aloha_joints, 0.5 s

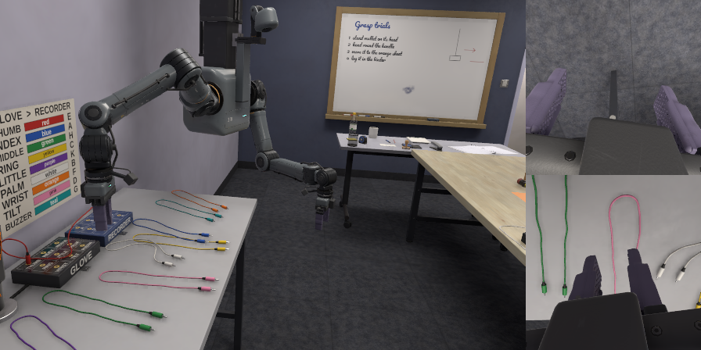R joints 134 53 94 79 54 32 -77, 100 -796 978, 2 1 -100, -45 89 0, 31. L joints 15 -7 -23 80 1 -97 23, 489 49 746, 0 0 -100, 0 -100 0, 94. Torso joints 416. Base. Camera 880 -1548 1436, -38 88 -29, 91 41 5
[0.270, -0.116, -0.400, 1.395, 0.011, -1.688, 0.406, 1.00, 2.340, 0.921, 1.649, 1.374, 0.948, 0.556, -1.351, 0.33, 0.416, 0.000, 0.000, 0.000]

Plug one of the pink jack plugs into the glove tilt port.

[0.270, -0.116, -0.401, 1.393, 0.011, -1.687, 0.406, 1.00, 2.504, 1.037, 1.819, 1.316, 1.014, 0.567, -1.229, 0.33, 0.416, 0.000, 0.000, 0.000]
